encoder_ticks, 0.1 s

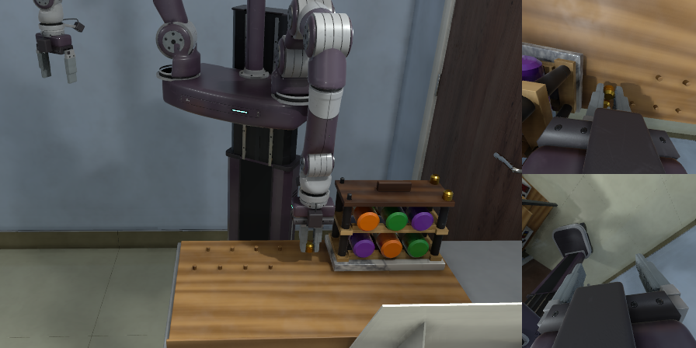R joints 65 16 13 109 0 42 -65, 214 -512 317, 0 0 -100, 0 -100 0, 94. L joints 34 43 38 105 2 -5 -6, 289 346 53, -1 0 -100, 51 -86 0, 21. Torso joints 881. Base. Camera 1273 692 752, -80 -40 -44, -46 89 4
2784,2232,2193,3291,2048,2525,1312,94,2440,2543,2477,3237,2076,1989,1980,21,881,0,0,2048

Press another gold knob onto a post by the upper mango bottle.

2785,2233,2193,3290,2048,2525,1311,94,2438,2508,2471,3265,2083,2001,1975,0,881,0,0,2048
